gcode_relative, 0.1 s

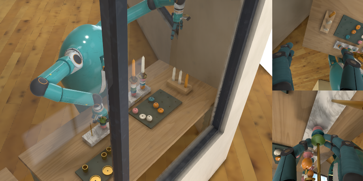R 259 -318 104, -5 29 -96, -98 -18 0, 32, tips 0 -25 145, 12 23 146, -12 25 146. L 445 367 394, 0 0 -100, 0 -100 0, 126, tips 0 75 145, 12 -74 147, -12 -74 147. Base. Camera 963 -1331 1432, -32 67 -67, 90 44 1

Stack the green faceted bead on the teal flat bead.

T1 G91 G1 X0.0 Y0.0 Z0.0 A0.0 B0.0 C0.0 S17.0
T1 M100 (thumb) 0.0 -3.8 1.2
T1 M100 (index) 0.0 2.3 0.7
T1 M100 (middle) 0.0 3.1 0.9
